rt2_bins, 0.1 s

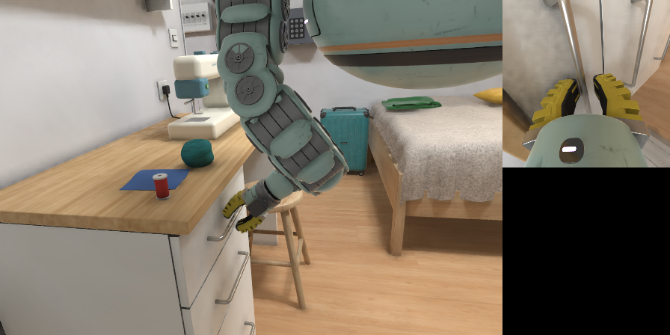R 352 -145 628, 77 0 -64, -64 0 -77, 24. Camera 129 534 1002, 24 -91 -33, -97 -23 -7

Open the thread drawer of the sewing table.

0 128 128 128 128 128 128 190
